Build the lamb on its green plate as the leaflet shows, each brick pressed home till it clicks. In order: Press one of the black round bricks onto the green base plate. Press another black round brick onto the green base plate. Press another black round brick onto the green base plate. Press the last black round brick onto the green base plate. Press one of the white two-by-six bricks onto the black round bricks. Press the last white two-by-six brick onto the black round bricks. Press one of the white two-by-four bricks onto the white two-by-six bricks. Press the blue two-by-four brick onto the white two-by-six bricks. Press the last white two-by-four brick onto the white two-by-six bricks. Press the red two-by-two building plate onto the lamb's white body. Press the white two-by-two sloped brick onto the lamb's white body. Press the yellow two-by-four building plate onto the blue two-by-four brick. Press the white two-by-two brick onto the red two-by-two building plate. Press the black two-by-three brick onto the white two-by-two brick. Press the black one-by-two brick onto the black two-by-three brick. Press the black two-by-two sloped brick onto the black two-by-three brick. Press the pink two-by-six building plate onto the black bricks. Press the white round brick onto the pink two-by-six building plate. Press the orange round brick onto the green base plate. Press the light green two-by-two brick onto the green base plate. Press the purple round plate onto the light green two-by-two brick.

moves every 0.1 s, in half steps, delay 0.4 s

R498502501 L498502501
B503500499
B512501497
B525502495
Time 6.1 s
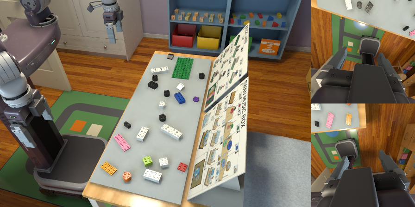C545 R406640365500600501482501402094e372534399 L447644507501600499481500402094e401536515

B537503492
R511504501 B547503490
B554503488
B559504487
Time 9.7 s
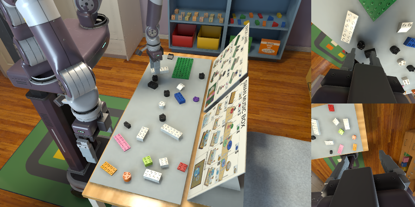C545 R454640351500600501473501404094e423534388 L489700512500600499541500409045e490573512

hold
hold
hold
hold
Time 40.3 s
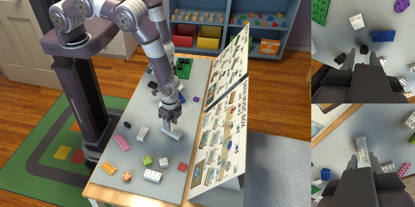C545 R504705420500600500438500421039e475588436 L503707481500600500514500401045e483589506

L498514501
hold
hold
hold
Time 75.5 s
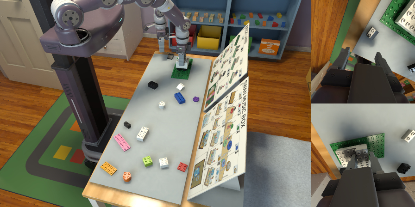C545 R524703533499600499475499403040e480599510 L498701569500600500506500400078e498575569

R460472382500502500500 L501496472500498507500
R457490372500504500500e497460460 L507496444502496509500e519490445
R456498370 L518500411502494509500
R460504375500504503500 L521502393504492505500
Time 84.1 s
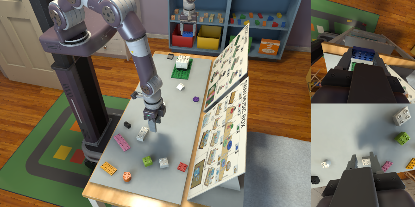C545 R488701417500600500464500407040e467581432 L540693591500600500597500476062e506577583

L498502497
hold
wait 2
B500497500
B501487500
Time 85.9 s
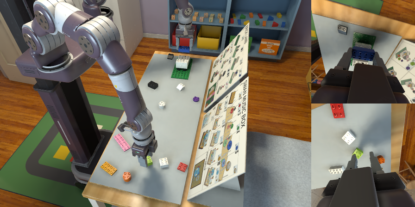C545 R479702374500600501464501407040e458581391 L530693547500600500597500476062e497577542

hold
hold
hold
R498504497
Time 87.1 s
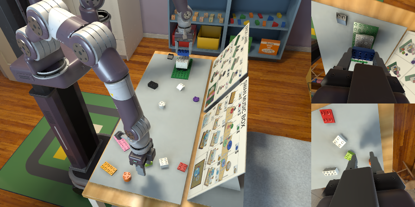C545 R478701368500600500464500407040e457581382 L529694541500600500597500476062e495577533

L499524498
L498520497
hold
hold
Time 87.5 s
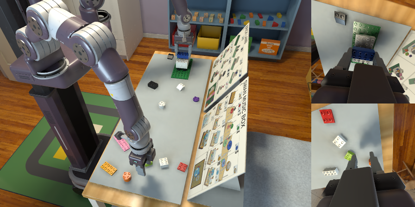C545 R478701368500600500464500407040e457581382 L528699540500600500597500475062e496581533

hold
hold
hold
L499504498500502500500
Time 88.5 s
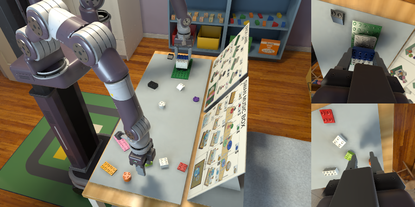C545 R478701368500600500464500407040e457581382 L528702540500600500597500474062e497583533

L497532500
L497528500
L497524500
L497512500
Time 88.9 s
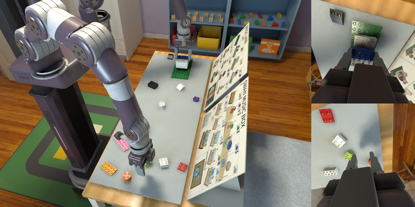C545 R478701367500600500464500407040e457581382 L528703540500600500597500475063e497585533

L497502500
L497500500
hold
hold
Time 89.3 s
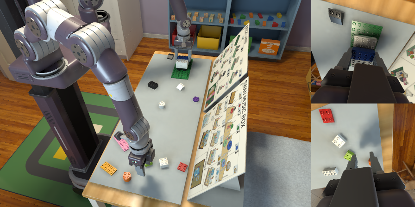C545 R478701367500600500464500407040e457581382 L528704540500600500597500475063e497586533

L497500500499500498515
hold
hold
hold
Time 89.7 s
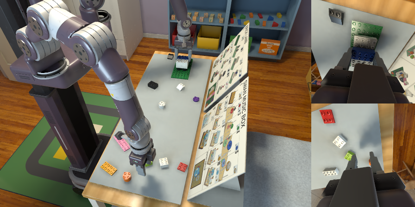C545 R478701368500600500464500407040e457581382 L528704540500600500597500475062e497585532

L498498501
L498482501
L495466494500504500500
L481454462500514500500
L466454426500524500500
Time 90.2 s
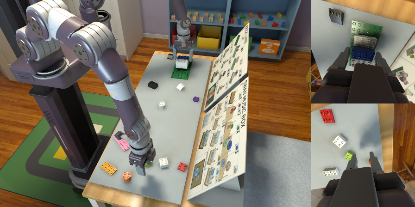C545 R478701368500600500464500407040e457581382 L528704540500600500597500475077e497585533

L452468398501534502500
L447484385500542503500
L446496380498548501500
L446504380498550501500
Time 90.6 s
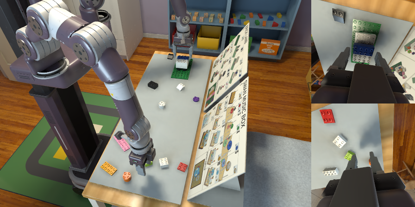C545 R478701368500600500464500407040e457581382 L527697537501600500596499470077e496578530

L443508380498552501500
L445510379498554501500
L446512380498556501500
L446514380498556501500
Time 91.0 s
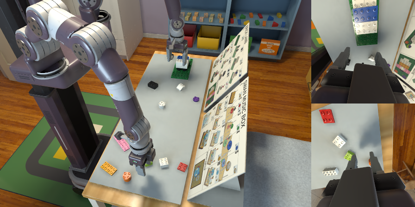C545 R478701367500600500464500407040e457581382 L515692510500600501581500441077e492570509

L445516379497558500500
L445518379497558500500
L444518381498556501500
L446518380498554501500
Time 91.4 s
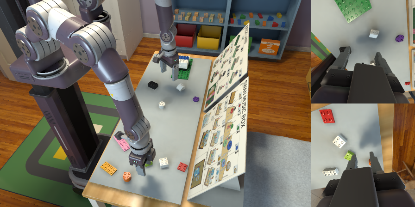C545 R478701367500600500464500407040e457581382 L506694488500600501556501417077e488570494

L446520380498552501500
L449522380498550501500
L447522382497548502500
L450522385496544501500
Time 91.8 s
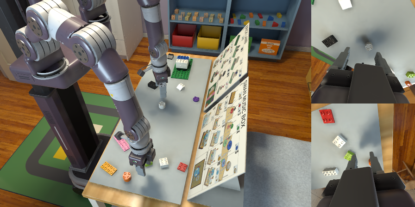C545 R478701367500600500464500407040e457581382 L493697459501600501513501401077e476574469

L454520397497536500500
L463518415497528500500
L472514441498518501500
L483512465
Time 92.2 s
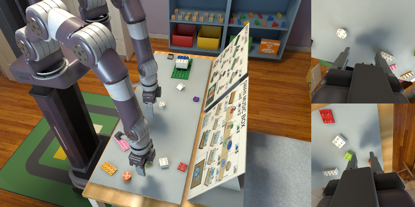C545 R478701367500600500464500407040e457581382 L483700437500600501481501402077e468579458

L491508484
hold
hold
hold
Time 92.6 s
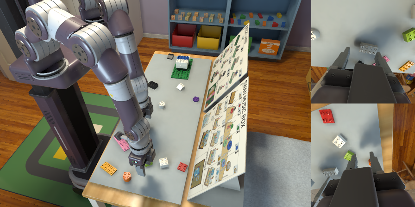C545 R478701367500600500464500407040e457581382 L475704419501600501461501408077e459586449

hold
hold
L501502502
hold
hold
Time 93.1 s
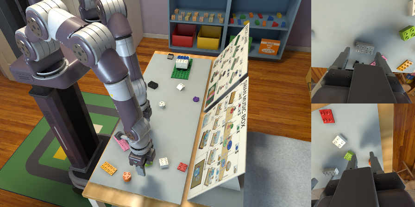C545 R478701367500600500464500407040e457581382 L474704417500600500461500408077e459588448

L500500503
hold
L498502501
L496510498
L496516495
L496524495
L496532498497502500500
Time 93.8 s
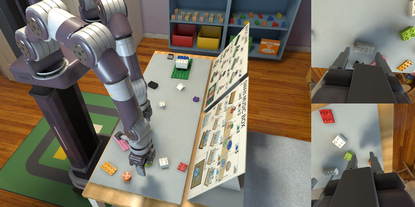C545 R478701367500600500464500407040e457581382 L474705417500600500461500408077e459588448

L498534501
L500530503
L498522501
L498514501
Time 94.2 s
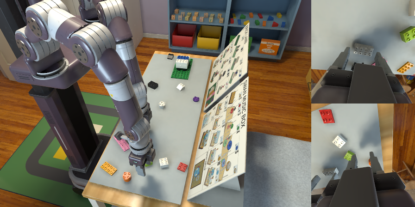C545 R478701367500600500464500407040e457581382 L474708416500600500461500408077e458591448

hold
hold
L498502501
hold
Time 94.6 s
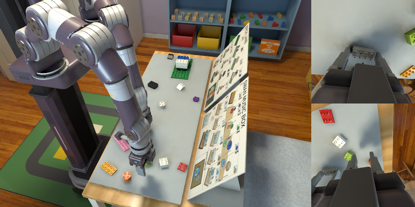C545 R478701367500600500464500407040e457581382 L474714416500600499460500408077e459596447

L498502501500500500460
L500500503500500500460
L500500503500500500460
L498500501500500500490
L498502501500500500490
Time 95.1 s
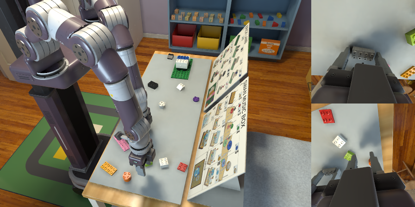C545 R478701367500600500464500407040e457581382 L474714416500600499460499408077e459597447

L498502501500500500490
L500498503
L502486509500498500500
L507474520500496500500
L523468556500484500500
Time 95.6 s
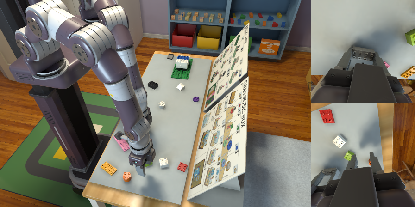C545 R478701367500600500464500407040e457581382 L473714416500600500460500408062e459597447

L539466596500472500500
L547468620500464500500
L549472626501458502500
L548472629503454500500
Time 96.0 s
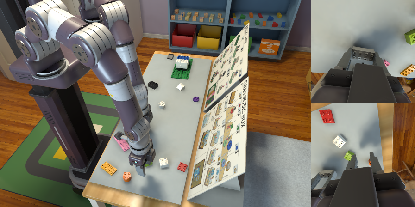C545 R478702367500600501464500407040e457581382 L475710418500600499462499407062e459594448

L551474630503450500500
L551474630503448500500
L551476630503446500500
L550478631503444500500
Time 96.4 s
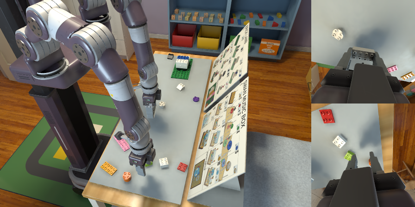C545 R478701367500600500464500407040e457581382 L485703443500600498489498401062e470582459

L551478630503444500500
L551480630503444500500
L552480631502444499500
L553482628502444499500
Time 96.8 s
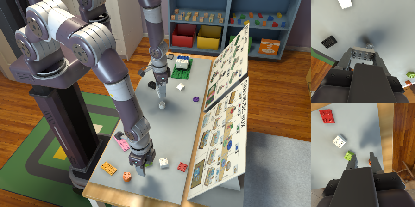C545 R478701367500600501464500407040e457581382 L497698470500600499527499404062e482574477

L554484630503446500500
L552488631503448500500
L554490633503450500500
L555494631504452499500
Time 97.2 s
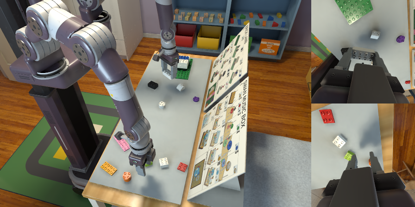C545 R478701367500600500464500407040e457581382 L508693497500600499563499423062e489570499

L552500627504456499500
L545510612503464500500
L536520590502474499500
L525526559503484498500
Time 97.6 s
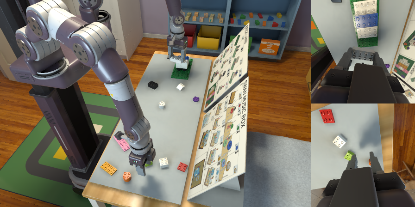C545 R478701368500600500464500407040e457581382 L520690524499600499587500451062e492569520

L512524529503492498500
L503516510
hold
L498502501500500500500
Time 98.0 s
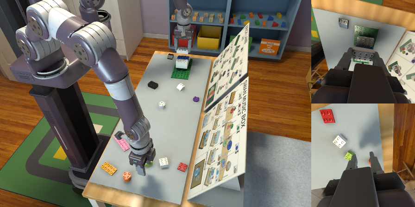C545 R478701368500600500464500407040e457581382 L529692545499600499596500473062e494575535

hold
hold
hold
hold
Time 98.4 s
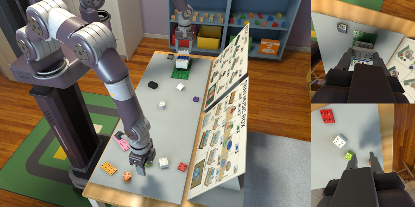C545 R478701368500600500464500407040e457581382 L530695548500600500597500475062e495579537

L499500498
L498500497
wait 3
L500510500
L501518502
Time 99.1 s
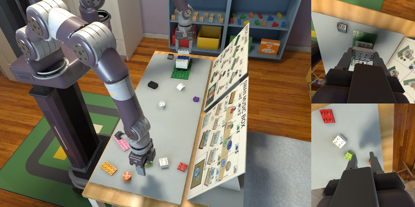C545 R478701368500600500464500407040e457581382 L530695548500600500597500475062e495579537

L501522502
L498522501
L497522500
L498520497
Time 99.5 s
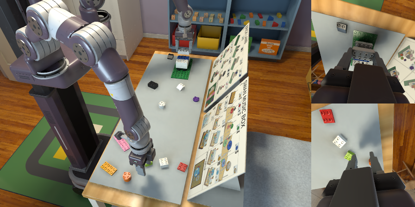C545 R478701368500600500464500407040e457581382 L530696547500600500597500475062e495580537

hold
L499504498
hold
hold
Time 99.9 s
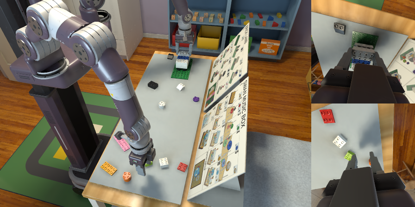C545 R478701368500600500464500407040e457581382 L530701548500600500597500475062e496584537

hold
L497502500
L497504500
L497508500
L497512500
L497516500
L497524500
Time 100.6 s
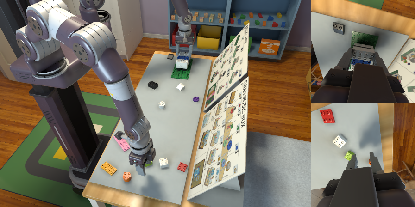C545 R478701368500600500464500407040e457581382 L530701547500600500597500475062e496585537

L497530500
L497532500
hold
L497524500
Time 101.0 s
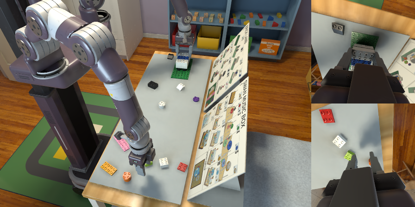C545 R478701367500600500464500407040e457581382 L530702547500600500597500475062e496586537

L497512500
L497502500
L497500500
hold
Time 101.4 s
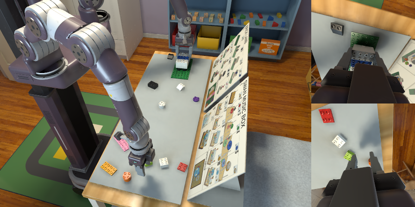C545 R478701367500600500464501407040e457581382 L530704547501600500597500475063e497588537

hold
L497500500498502501510
L498500501498502501509
L498500501500500500500
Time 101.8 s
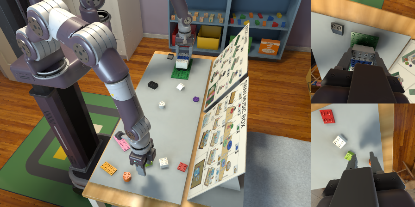C545 R478701368500600500464500407040e457581382 L530704547500600501597500475062e496587537

hold
R500502500 L499498498
R510500503 L499482498
R524500505500502500500 L496466495500506500500
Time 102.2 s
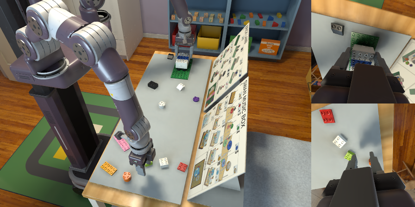C545 R478701368500600500464500407040e457581382 L530704547500600500597500474071e496587537

R546504508500504500500 L492460476500532500500
R565510513500506500500 L485460454498564501500
R579514515499508498500 L482464443498582501500
R582516515499508498500 L482470443498590501500
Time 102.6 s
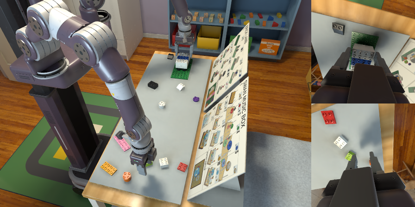C545 R480701368500600500464500407040e457581382 L530701547500600500597500474071e496585537

R581518516499508498500 L483476445498592501500
R579518515500508497500 L483476445498590501500
R568518513500506497500 L483478448498580501500
R557516512500504497500 L484482452497566500500
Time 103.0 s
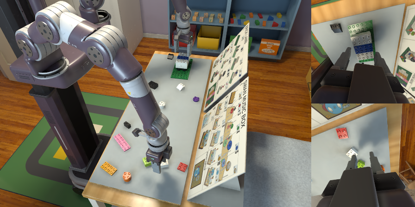C545 R494703371499600500459500409040e463585387 L527693538500600500574500433071e495576532

R539514508 L486488463497542500500
R524510505499502498500 L489494473498520501500
R511506501 L493498485
L496500495500502500500
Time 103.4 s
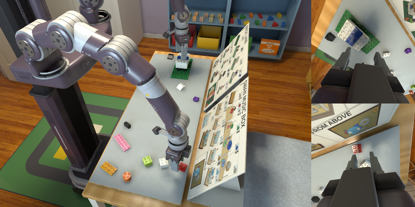C545 R510707374500600500455500411040e469596391 L524687527500600500521500402071e493569524

hold
L498502501
hold
hold
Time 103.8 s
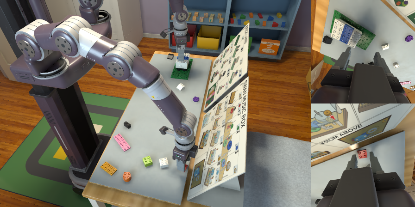C545 R515708375500600500454500411040e471601393 L522686522500600500507500400071e492567520

hold
hold
R498502497
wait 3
R495508504
